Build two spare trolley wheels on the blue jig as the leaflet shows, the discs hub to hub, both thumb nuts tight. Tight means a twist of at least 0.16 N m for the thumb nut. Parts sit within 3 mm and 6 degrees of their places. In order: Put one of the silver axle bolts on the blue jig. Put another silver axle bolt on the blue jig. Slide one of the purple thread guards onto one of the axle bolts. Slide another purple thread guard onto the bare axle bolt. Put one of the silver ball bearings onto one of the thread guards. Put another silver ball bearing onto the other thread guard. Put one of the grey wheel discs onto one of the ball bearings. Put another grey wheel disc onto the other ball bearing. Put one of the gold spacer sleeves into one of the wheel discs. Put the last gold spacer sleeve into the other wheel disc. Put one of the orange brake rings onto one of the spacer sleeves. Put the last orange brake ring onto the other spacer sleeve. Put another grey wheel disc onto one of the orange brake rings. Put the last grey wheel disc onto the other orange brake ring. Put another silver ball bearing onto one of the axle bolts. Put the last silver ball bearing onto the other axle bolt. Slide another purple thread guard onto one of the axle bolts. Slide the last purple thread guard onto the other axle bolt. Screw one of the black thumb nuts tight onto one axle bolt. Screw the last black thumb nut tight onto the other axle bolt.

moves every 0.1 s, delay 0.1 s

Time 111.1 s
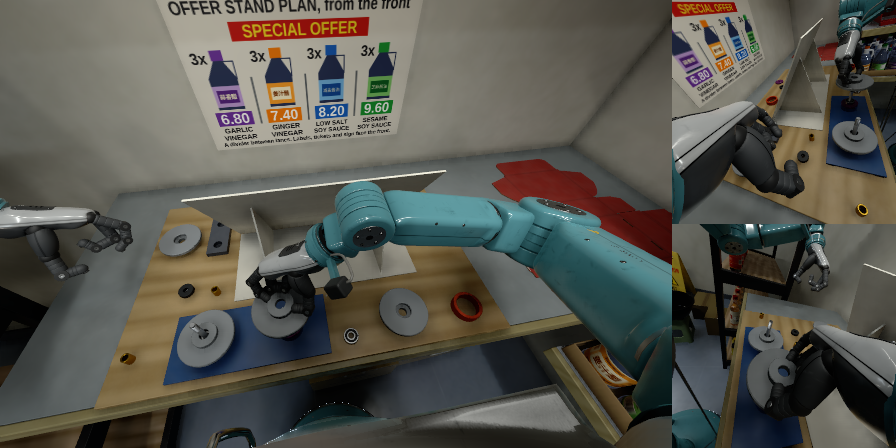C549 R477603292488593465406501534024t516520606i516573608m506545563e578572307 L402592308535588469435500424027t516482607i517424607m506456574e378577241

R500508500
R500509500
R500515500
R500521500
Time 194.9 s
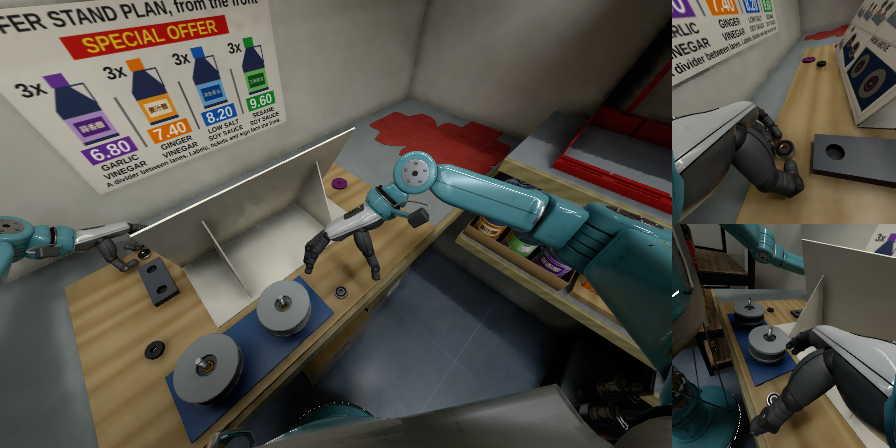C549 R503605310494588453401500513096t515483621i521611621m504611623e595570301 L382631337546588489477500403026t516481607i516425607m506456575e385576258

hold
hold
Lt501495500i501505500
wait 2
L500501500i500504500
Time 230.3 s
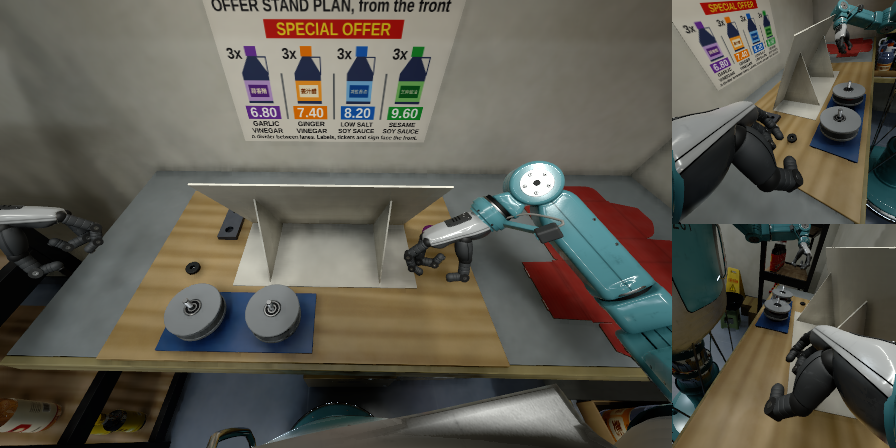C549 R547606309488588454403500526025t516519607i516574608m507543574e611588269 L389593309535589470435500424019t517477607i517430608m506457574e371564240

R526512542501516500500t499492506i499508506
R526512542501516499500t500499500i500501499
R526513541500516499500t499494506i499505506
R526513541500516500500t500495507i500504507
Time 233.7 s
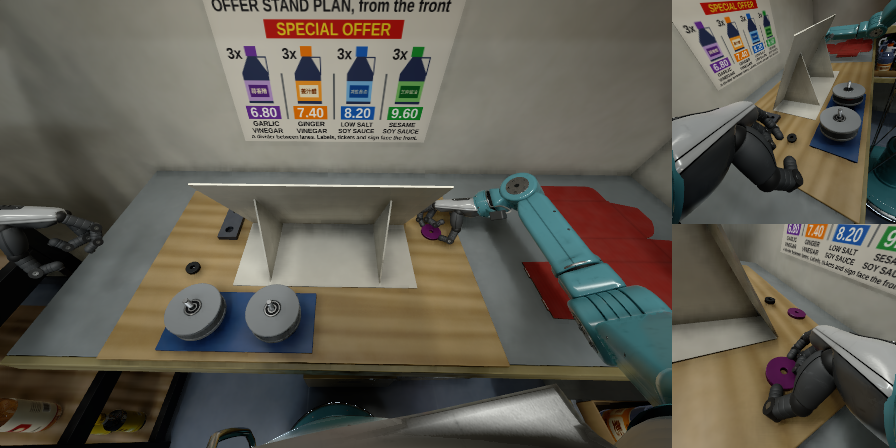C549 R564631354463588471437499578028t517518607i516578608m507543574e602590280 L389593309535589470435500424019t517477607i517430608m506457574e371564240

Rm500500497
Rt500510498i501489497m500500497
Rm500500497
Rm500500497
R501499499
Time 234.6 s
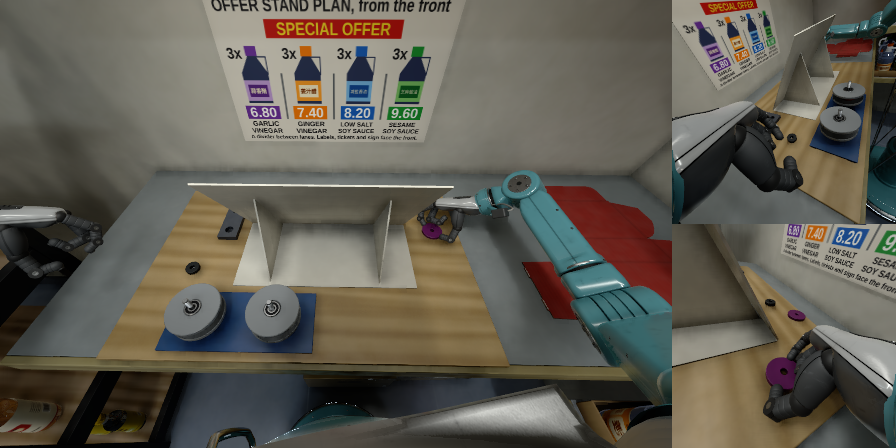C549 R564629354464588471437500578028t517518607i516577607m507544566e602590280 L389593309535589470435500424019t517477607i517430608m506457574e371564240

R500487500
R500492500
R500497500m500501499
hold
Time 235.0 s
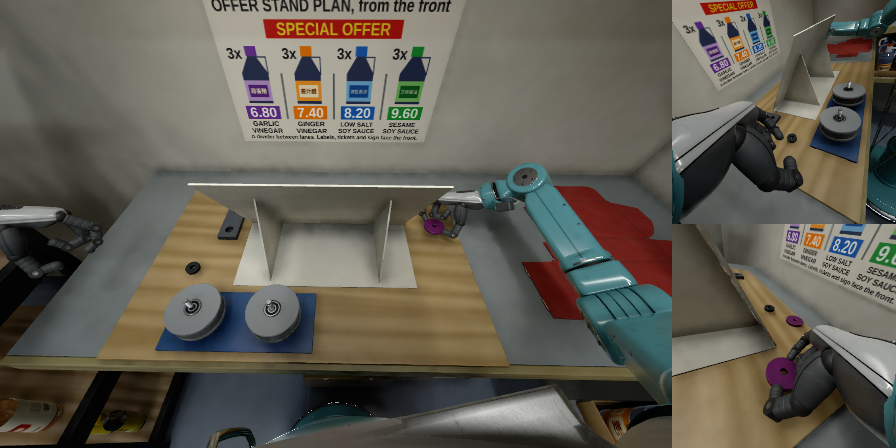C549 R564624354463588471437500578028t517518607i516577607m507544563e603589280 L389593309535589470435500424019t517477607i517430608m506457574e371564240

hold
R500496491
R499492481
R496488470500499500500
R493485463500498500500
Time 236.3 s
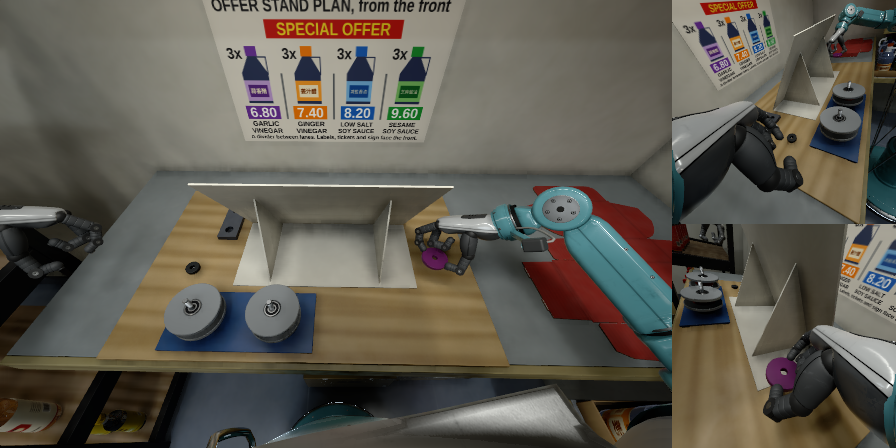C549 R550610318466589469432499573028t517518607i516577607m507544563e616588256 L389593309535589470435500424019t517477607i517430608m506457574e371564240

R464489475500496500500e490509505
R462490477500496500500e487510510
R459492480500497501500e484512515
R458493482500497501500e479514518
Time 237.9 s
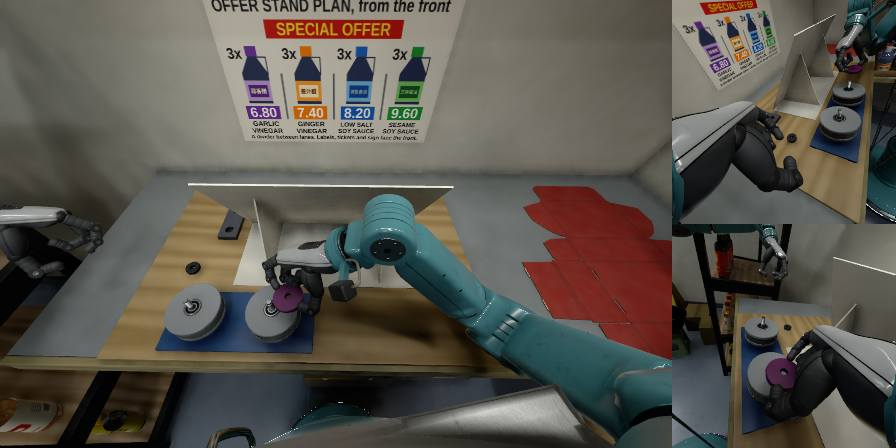C549 R478601295472589463420499560028t517518607i516577608m507544563e566603283 L389593309535589470435500424019t517477607i517430608m506457574e371564240

R455502500501497501500e472485520
R455502501500498501500
R454502501500498501500
R454502501501497501500t501510497
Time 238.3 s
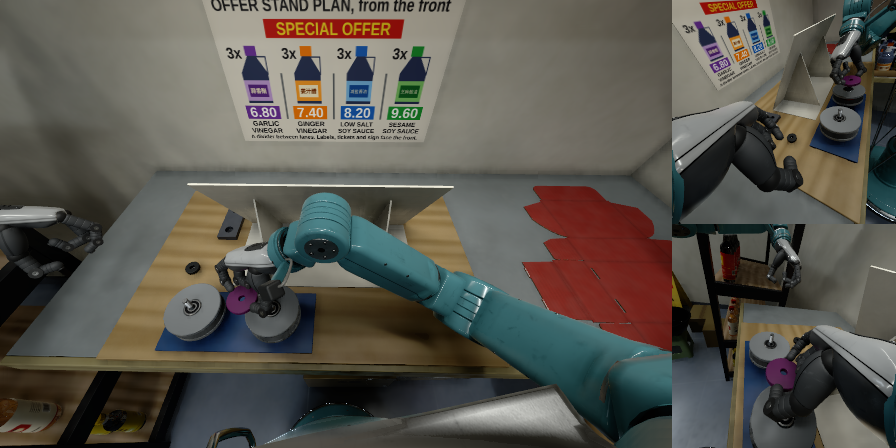C549 R458602294474589463417499556028t517518607i516577608m507544563e553598290 L389593309535589470435500424019t517477607i517430608m506457574e371564240

R454503502500497501500e469481511
R456504503500498501500e475472518
R466503503500498501500e482474517
R478502502e488481511
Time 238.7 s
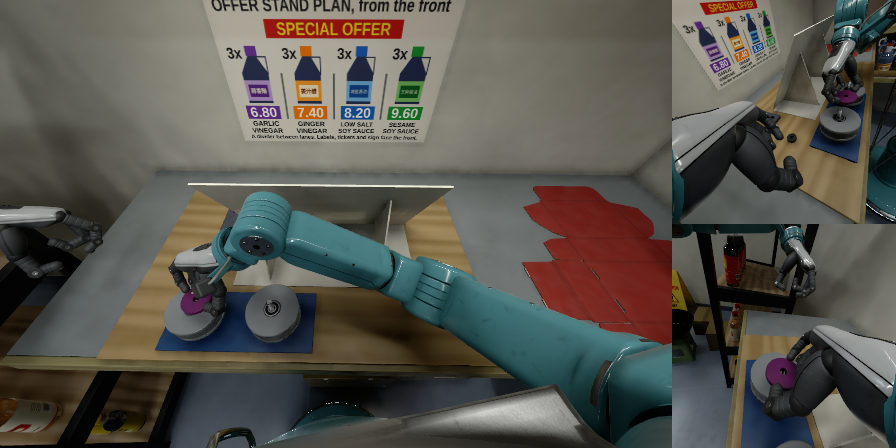C549 R439603295475589462415499552028t517518607i516578608m507544563e539590295 L389593309535589470435500424019t517477607i517430608m506457574e371564240

R490501502e495491505
hold
R500500500
hold
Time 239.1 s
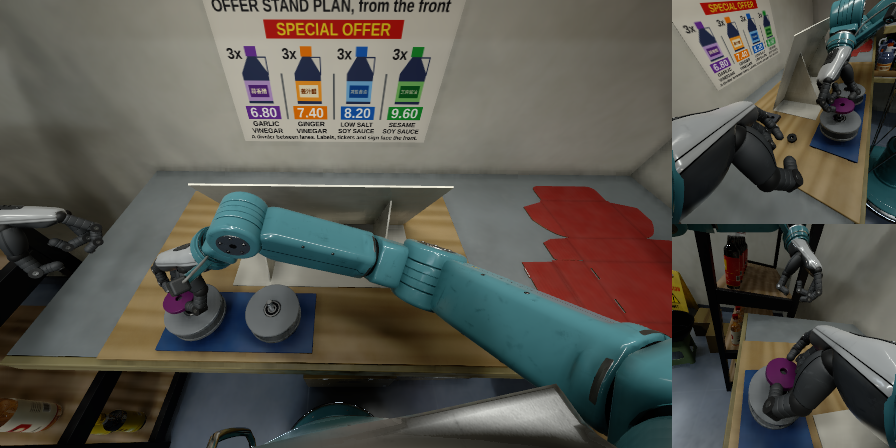C549 R433604295475589462414498551028t518519607i516578608m507544563e535585298 L389593309535589470435500424019t517477607i517430608m506457574e371564240

hold
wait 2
R501502502500500503500e506502501
R501504502499500506500e512504502
R501506501499500505500e510502502
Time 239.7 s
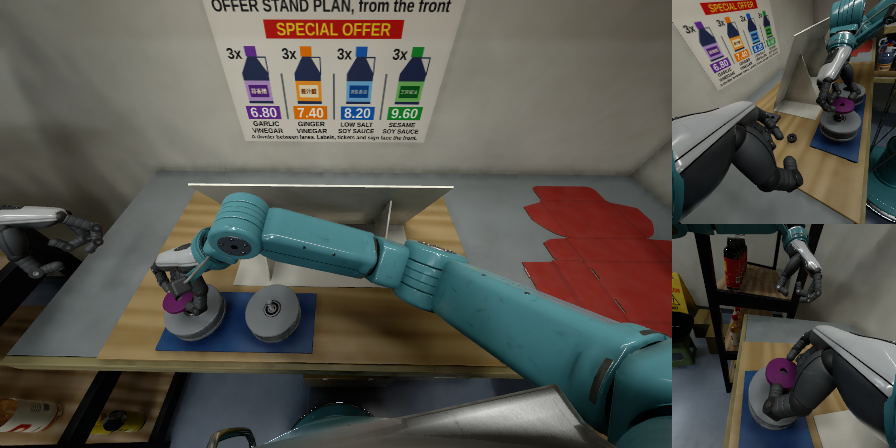C549 R433604296473588462414497552028t518519607i516578608m507544563e536585298 L389593309535589470435500424019t517477607i517430608m506457574e371564240

R501506501e506499503
R500507500e504497504
R500507500e503498503
Re502499502
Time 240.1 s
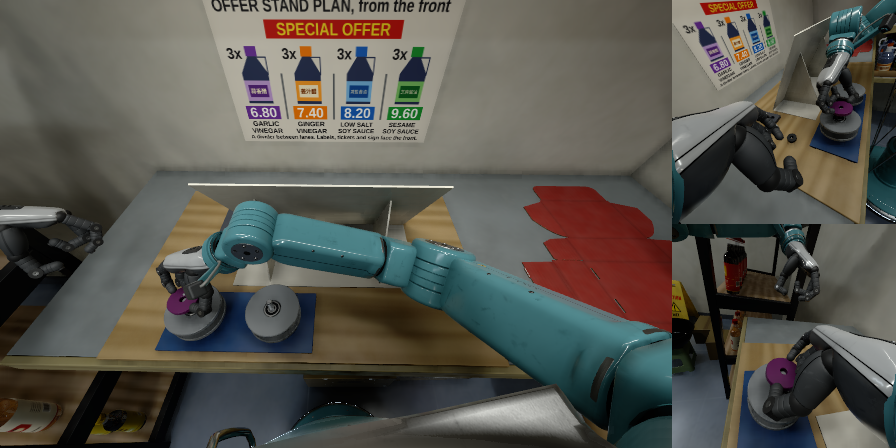C549 R433607296470587461415493552028t518519607i516578608m507544563e539585299 L389593309535589470435500424019t517477607i517430608m506457574e371564240

R500501500
hold
hold
R500508500e503497502
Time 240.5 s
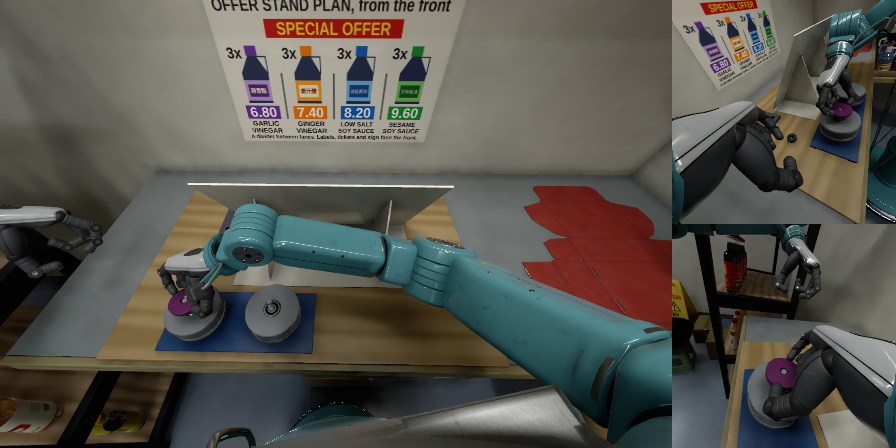C549 R433608296470587461415493552028t518519607i516578608m507544563e540584299 L389592309535589470435500424019t517477607i517430608m506457574e371564240

R500515500t500507499i501491498e504496504
R500515501t500502499i500497499e503499502
R500511500t500499500i500500501e502502499
R500506500t500499500i500502502
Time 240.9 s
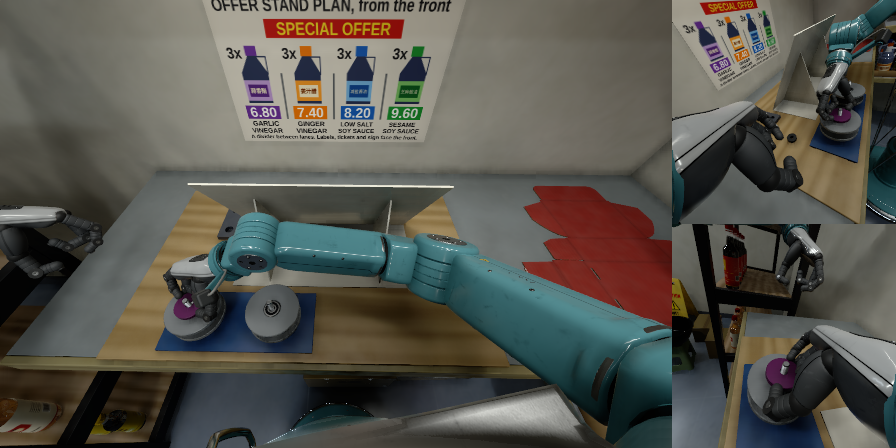C549 R433613296470587461415493552028t517518607i516578608m507544563e541584300 L389593309535589470435500424019t517477607i517430608m506457574e371564240

Rt499498501i499503504
Rt499497502i499503505
R500500500t499496503i500502506
R500498500t499496504i500504507
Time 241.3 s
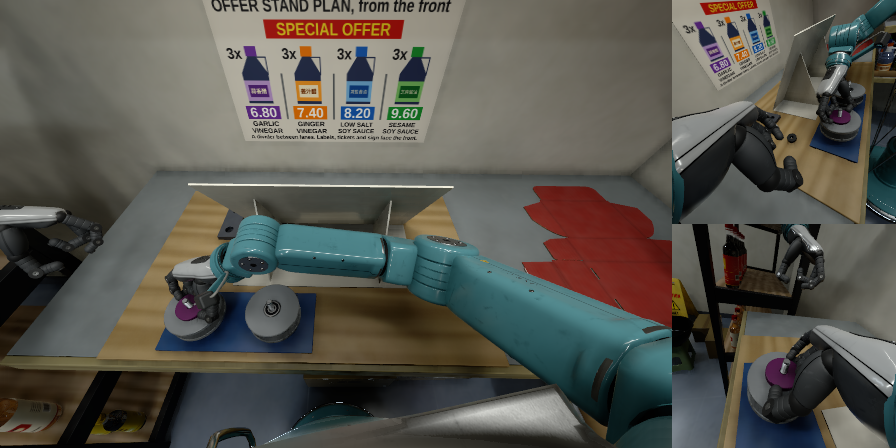C549 R433614296469587461415493552032t517516608i515580612m507544563e541584300 L389593309535589470435500424019t517477607i517430608m506457574e371564240

R500496500t499496503
R500493500t499496503i499504503
R500488500t500498502
R501480502t500499502i500499498m500499503
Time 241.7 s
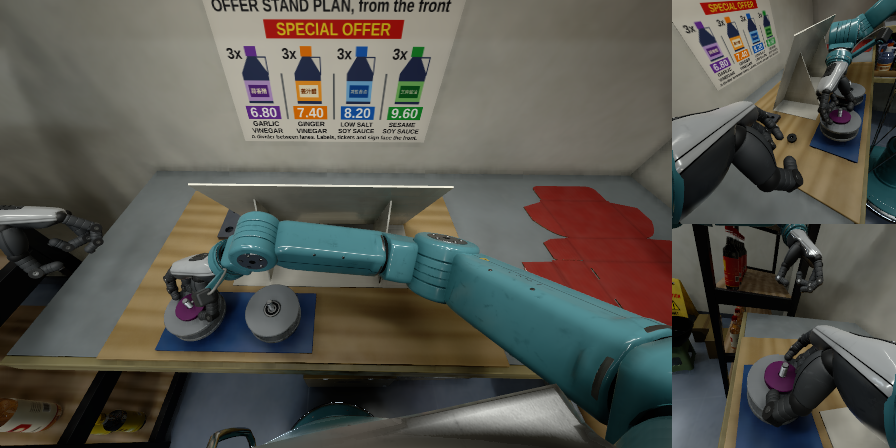C549 R433611296470587461415493552038t516511612i515585619m507544563e541583300 L389593309535589470435500424019t517477607i517430608m506457574e371564240

R503475506t499500501i500498496m500499506
R506479511m500500507
R507487513m500500506
R505494509m500500505
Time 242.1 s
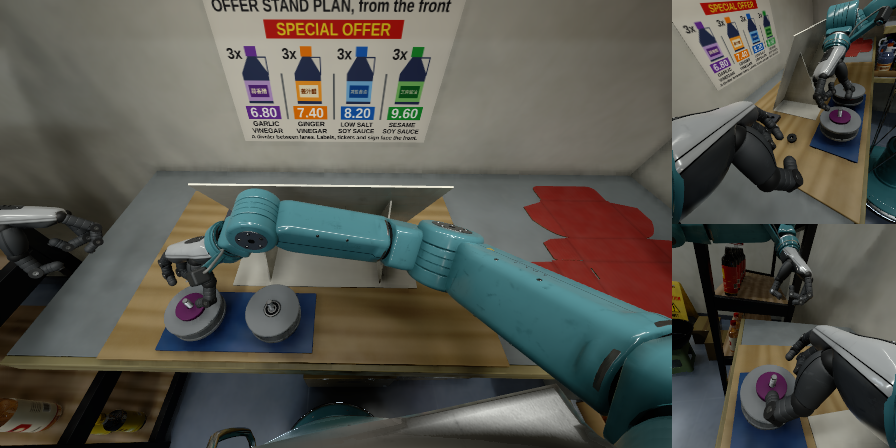C549 R435602299470587461415493552037t516511613i515583615m507544569e541580303 L389593309535589470435500424019t517477607i517430608m506457574e371564240

Rm500500504
hold
hold
R512498494
R526494488
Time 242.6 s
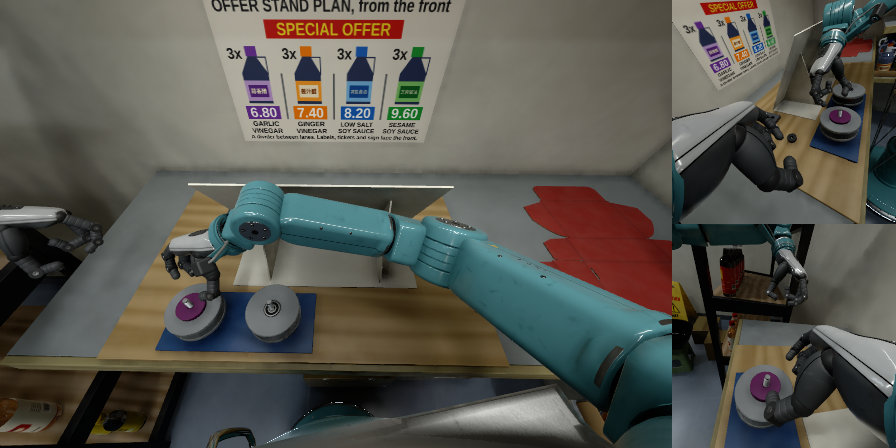C549 R436602301470587461415493552037t515511613i515583615m507544574e542579304 L389593309535589470435500424019t517477607i517430608m506457574e371564240

R539491484
R547488483t500499501i500501501
R551486485e546499503
R552483489500501500500e547494502
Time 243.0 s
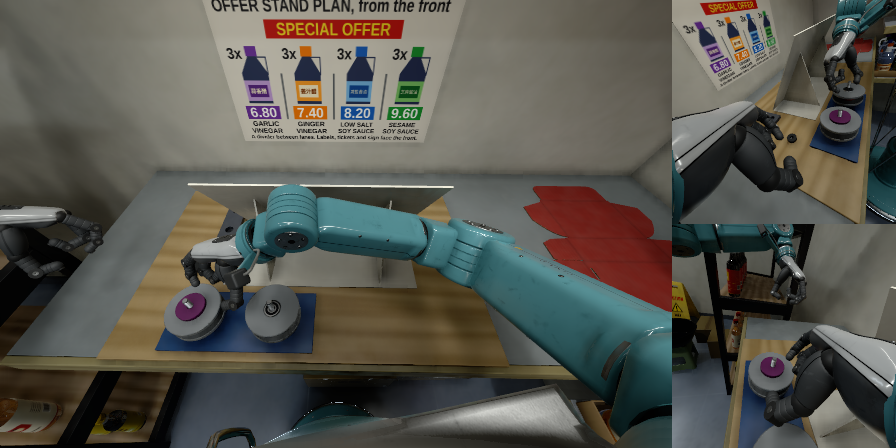C549 R450598295469587461415493552038t515511613i515583615m507544574e556581305 L389593309535589470435500424019t517477607i517430608m506457574e371564240

R551478495499505499500
R549473502499507499500
R544467509499508499500
R539462515499509499500t500499501i500500501
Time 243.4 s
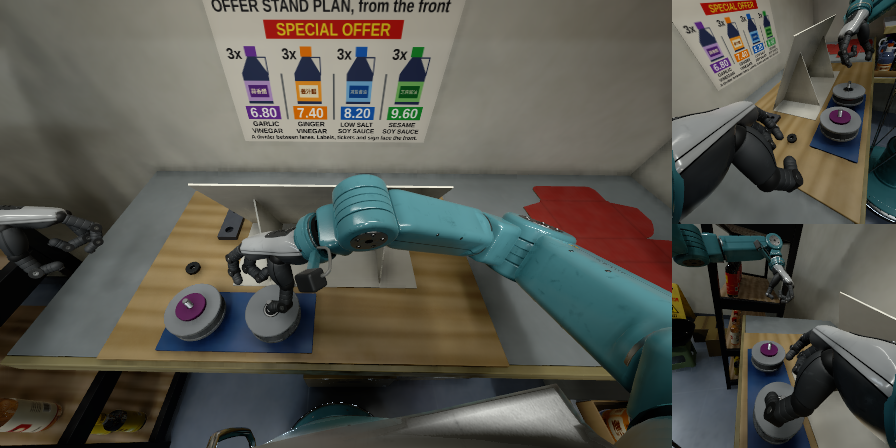C549 R472589292467587463418493557039t515510614i515584616m507544574e575578305 L389593309535589470435500424019t517477607i517430608m506457574e371564240

R533459520499509498500
R529458523500509498500
R526458527500509499500
R524459530499509499500t500500501i500501501
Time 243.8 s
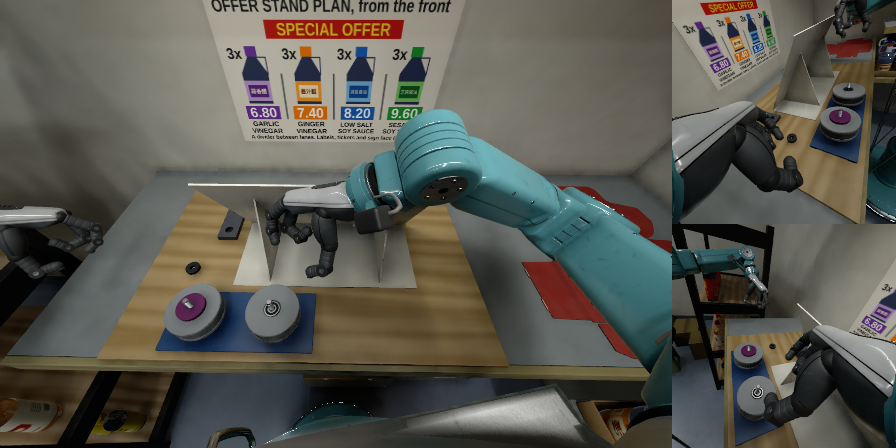C549 R486573300464587468427495568040t515509615i515584616m507544574e586567307 L389593309535589470435500424019t517477607i517430608m506457574e371564240

R524462534499509499500
R523466537500509499500
R524474542500509499500t500500501
R525484545500509499500
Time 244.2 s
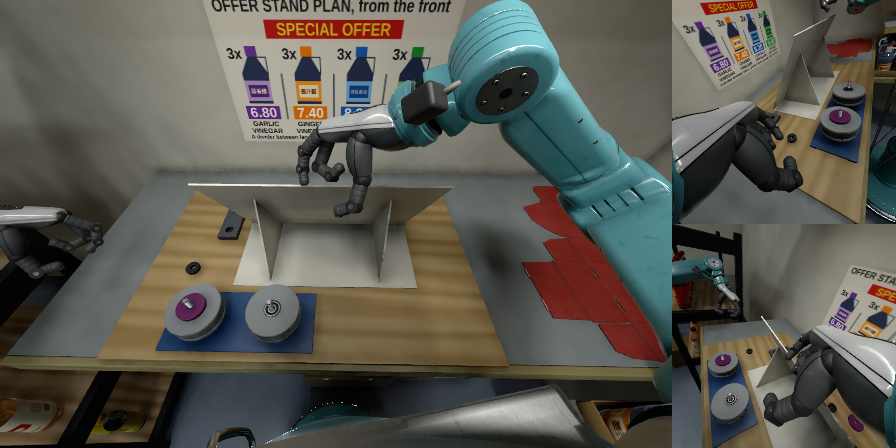C549 R496556314460588472436496577041t515509616i515585617m507544574e592556307 L389593309535589470435500424019t517477607i517430608m506457574e371564240

R525497547500509500500
R524508548500509500500t500499501i501500501
R523518546500509499500
R522525544500510499500
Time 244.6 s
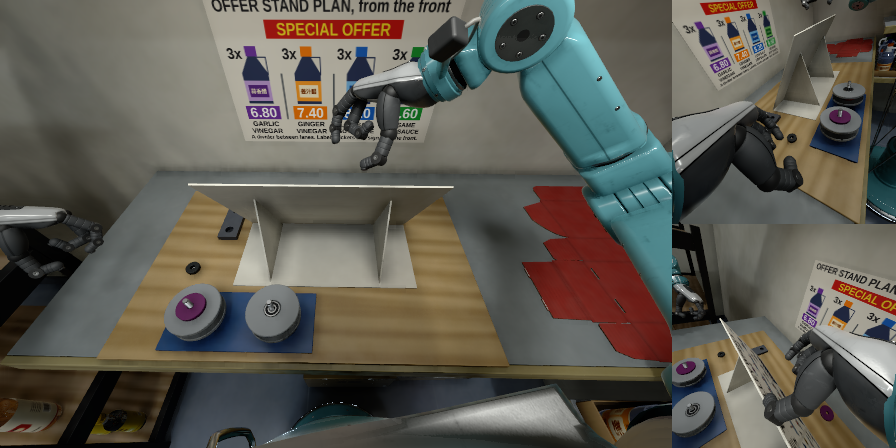C549 R507554334458587477447497585041t515508617i515585618m507544574e597555305 L389593309535589470435500424019t517477607i517430608m506457574e371564240

R520531541500510499500
R519535539500510499500
R518537537500509499500
R518539535500509500500e504511494
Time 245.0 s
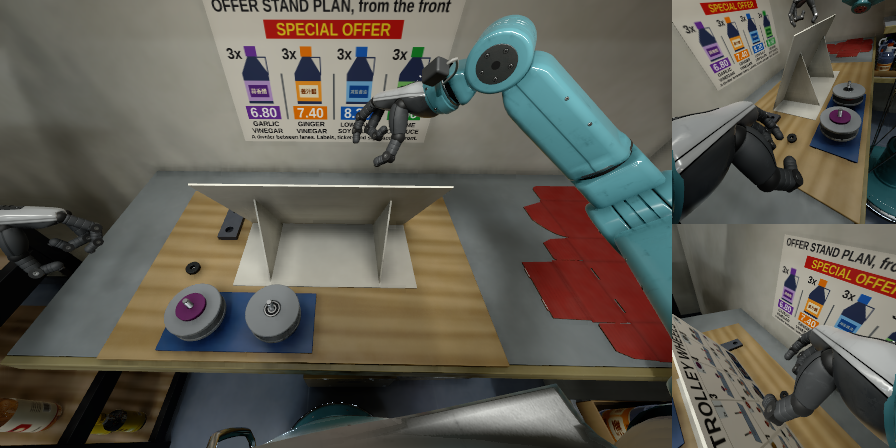C549 R516566352456588482459498591042t515508618i516585618m507544574e600560302 L389593309535589470435500424019t517477607i517430608m506457574e371564240

R518541533500510500500
R518542532500510499500
R517542531500509499500
R516543530500509500500
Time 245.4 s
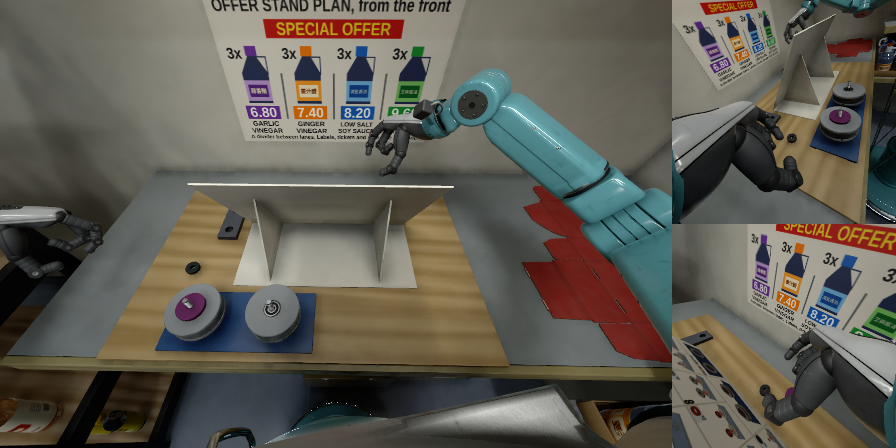C549 R523583367454588487472499596042t515508618i516585618m507544574e601565300 L389593309535589470435500424019t517477607i517430608m506457574e371564240

R517544529500509500500
R517545529500507499500
R518545528500504499500
R517543526
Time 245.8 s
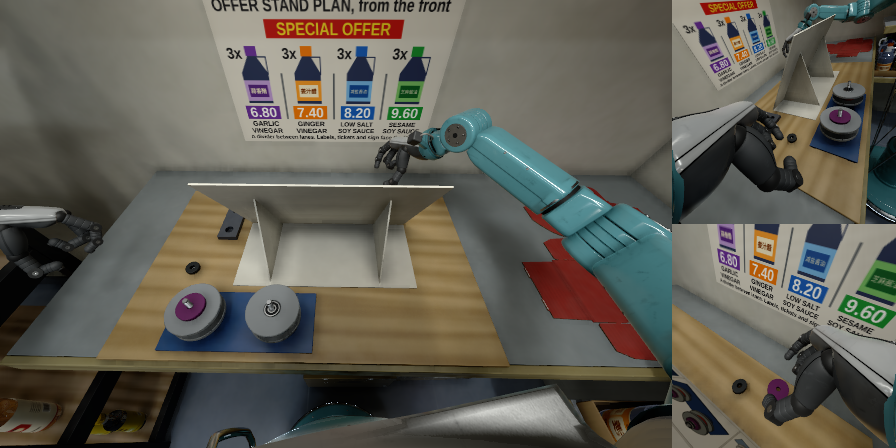C549 R531602380454588492483500599042t515508618i516585618m507544574e597571300 L389593309535589470435500424019t517477607i517430608m506457574e371564240

R514535520
R510524513
R505512507
hold
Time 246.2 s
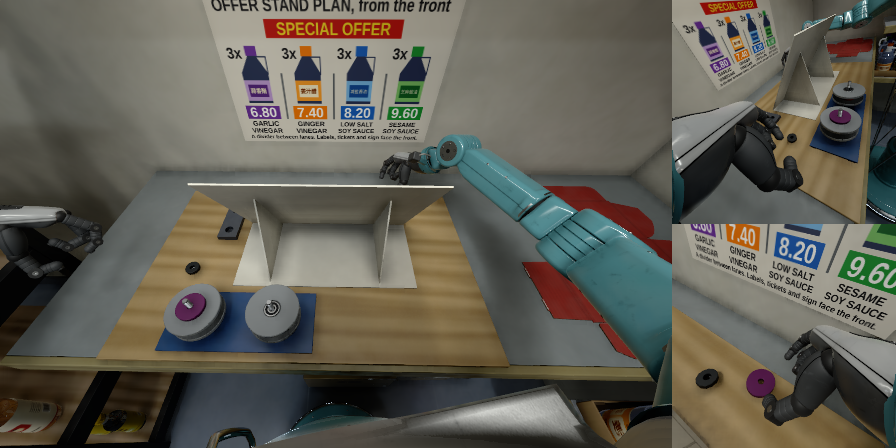C549 R537617388454588492484500599042t515508618i516585618m507544574e591574301 L389593309535589470435500424019t517477607i517430608m506457574e371564240

hold
hold
hold
hold
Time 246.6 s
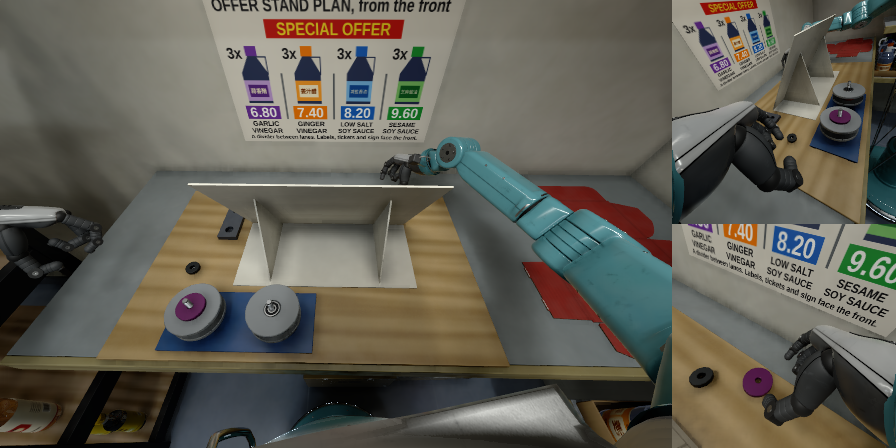C549 R537618389454588493484500599042t515508618i516585618m507544574e590575301 L389593309535589470435500424019t517477607i517430608m506457574e371564240

hold
R492504499
R485508498
R483514497
R485518497
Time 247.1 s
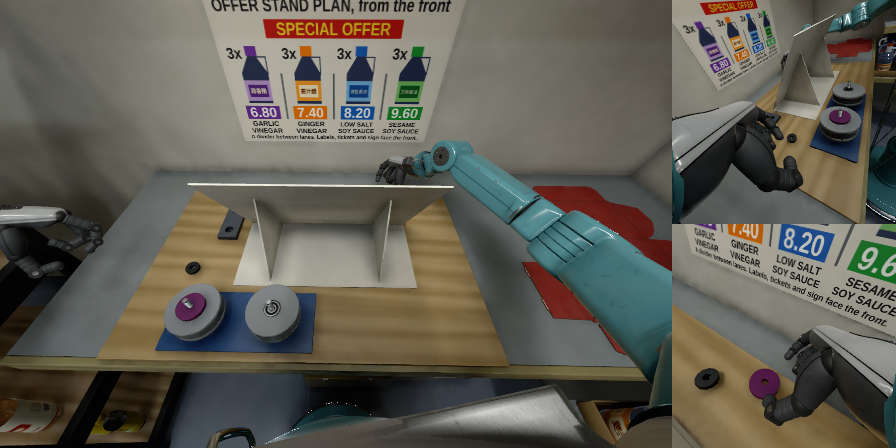C549 R533620389454588493484500599042t515508618i516585618m507544574e589575302 L389593309535589470435500424019t517477607i517430608m506457574e371564240

R489519498
R494517499
R498513500
R499509500t500503496i500498496
